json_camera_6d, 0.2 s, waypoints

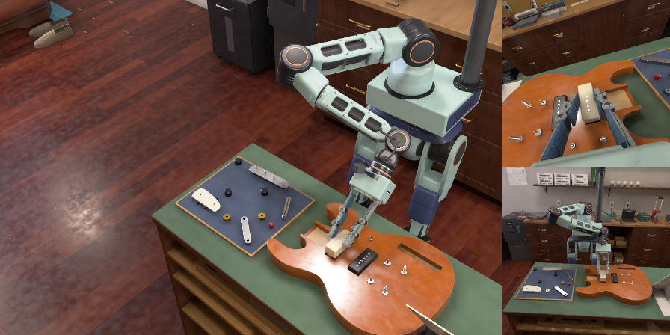R 238 175 1526, -51 86 1, -71 -43 55, 34. Base. Camera 2097, -7 -74 -67
{"arm": {"position": [0.238, 0.175, 1.526], "rotation": [-0.475, -0.275, -0.836, -0.715, -0.434, 0.548], "gripper": 0.034}, "base": [0.000, 0.000, 0.000]}

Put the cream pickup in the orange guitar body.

{"arm": {"position": [0.239, 0.177, 1.529], "rotation": [-0.476, -0.273, -0.836, -0.715, -0.433, 0.549], "gripper": 0.024}, "base": [0.000, 0.000, 0.000]}
